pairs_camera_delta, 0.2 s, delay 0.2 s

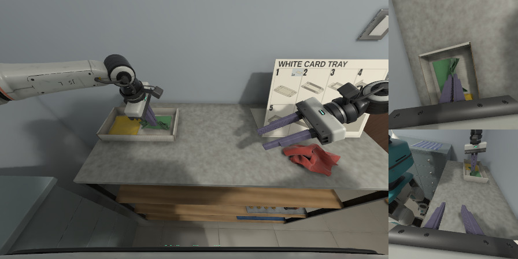R 227 28 432, -79 40 47, 2 -75 67, 50. L -173 -31 571, 7 46 88, -8 89 -46, 3. Base. Head 0 49. Camera 1352, 0 -66 -75

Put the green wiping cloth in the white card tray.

R: position x=+0 y=+0 z=+0 | L: position x=+0 y=+19 z=+2 rotation rx=+7.9 ry=+0.6 rz=-0.6 grip=-3 | base forward=+0 left=+0 turn_left=+0.0
